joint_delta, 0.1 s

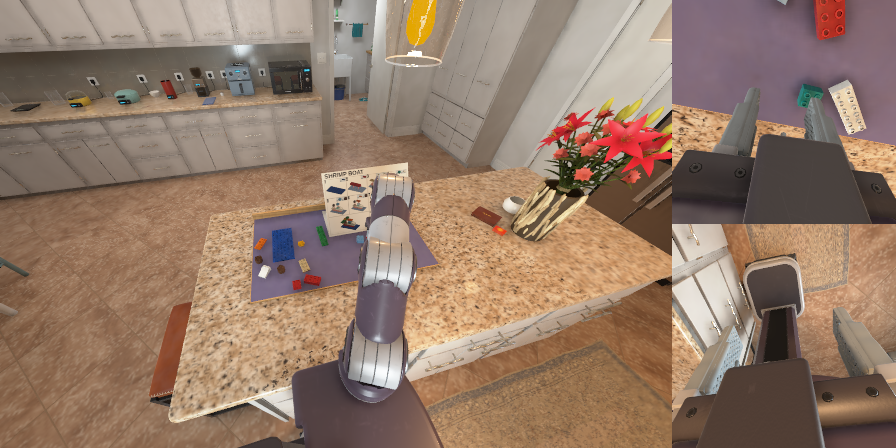R joints -15 1 6 125 0 48 15, 331 -114 1220, 0 0 -100, 0 -100 0, 94. L joints 65 46 17 72 -1 43 27, 269 636 1042, 0 2 -100, 100 3 0, 47. Torso joints 864. Base. Head 76 45. Camera -39 82 1743, 17 69 -71, 97 -24 0

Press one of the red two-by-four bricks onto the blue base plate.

R499500500500500500501500 L544438542578482430577500
